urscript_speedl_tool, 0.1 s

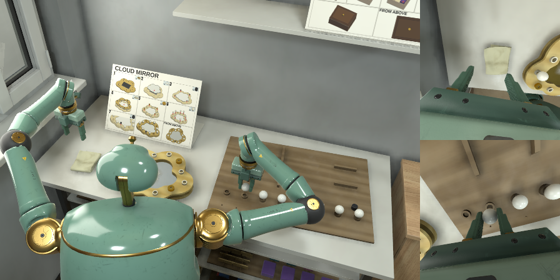R 158 1101 1029, 0 100 0, 94 0 -33, 30. L -518 1022 1226, 1 100 0, 92 0 -40, 70. Base. Camera 1163, 1 65 76, 100 -2 0

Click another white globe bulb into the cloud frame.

speedl(in_tool([0.006, -0.010, -0.110, 0.00, 0.00, 0.00]), a=5) # right
rq_move(200) # right
speedl(in_tool([0.000, 0.000, 0.000, 0.00, 0.00, 0.00]), a=5) # left
rq_move(93) # left
set_base([0.000, 0.000, 0.00])
